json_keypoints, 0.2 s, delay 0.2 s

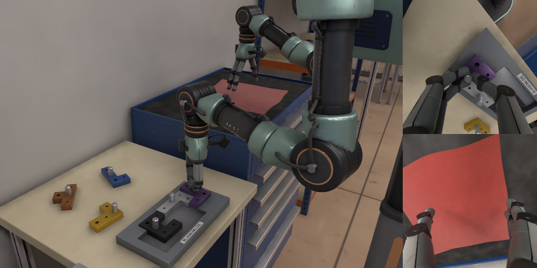R 544 -237 1033, 0 0 -100, 0 100 0, 126, tips 0 -75 146, 12 74 147, -12 74 147. L 330 250 913, 0 0 -100, -78 62 0, 0, tips 0 10 145, 12 -9 146, -12 -5 145. Base. Camera -180 801 1416, 60 -67 -43, -74 -67 2
{"right": {"points": [544.7, -237.3, 1153.4, 544.4, -310.5, 1033.5, 544.5, -164.4, 1033.3], "thumb": [0.0, -74.9, 145.6], "index": [11.5, 73.6, 146.7], "middle": [-11.5, 73.6, 146.7]}, "left": {"points": [330.2, 250.2, 1033.0, 322.5, 256.2, 913.0, 338.2, 243.8, 913.0], "thumb": [0.0, 9.5, 144.7], "index": [11.5, -9.4, 146.2], "middle": [-11.5, -5.1, 144.7]}, "base": [0.0, 0.0, 0.000]}

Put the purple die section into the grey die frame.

{"right": {"points": [545.0, -237.5, 1153.2, 544.7, -310.7, 1033.2, 544.8, -164.6, 1033.1]}, "left": {"points": [337.9, 252.1, 1026.1, 324.4, 256.9, 906.5, 340.1, 244.5, 905.9], "thumb": [0.0, -4.9, 137.6], "index": [11.5, 2.4, 140.8], "middle": [-11.5, 2.8, 141.2]}, "base": [0.0, -0.1, 0.000]}
